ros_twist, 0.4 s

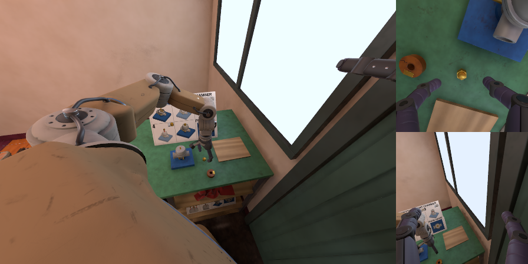R 386 11 594, 74 62 -27, 60 -79 -16, 126, tips 0 -74 146, 0 74 147. L 385 369 51, -1 0 -100, 14 99 0, 67, tips 0 42 146, 0 -41 146. Base. Head 49 45. Camera 72 63 665, 47 53 -70, 75 -66 0

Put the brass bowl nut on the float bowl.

right_twist: {linear: {x: 0.000, y: 0.000, z: 0.000}, angular: {x: 0.00, y: 0.00, z: 0.00}}
right_gripper: {position: 0.126}
right_thumb: {thumb_x: 0.000, thumb_y: 0.000, thumb_z: 0.000}
right_index: {index_x: 0.000, index_y: 0.000, index_z: 0.000}
left_twist: {linear: {x: 0.002, y: -0.003, z: -0.073}, angular: {x: -0.01, y: -0.01, z: -0.07}}
left_gripper: {position: 0.053}
left_thumb: {thumb_x: 0.000, thumb_y: -0.023, thumb_z: 0.000}
left_index: {index_x: 0.000, index_y: 0.021, index_z: 0.000}
cmd_vel: {linear: {x: 0.000, y: 0.000}, angular: {z: 0.000}}
head: {pan: 0.00, tilt: 0.00}
